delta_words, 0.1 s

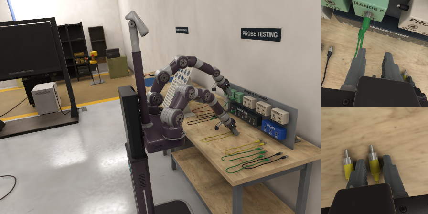R 469 850 1560, 53 84 15, 27 0 -96, 28. L 464 598 1732, 50 84 21, 38 0 -92, 28. Base. Camera 867, -4 35 93, 99 10 0

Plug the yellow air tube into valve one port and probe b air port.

R down 1 tipaway 0 close 28 L right 0 B500500500
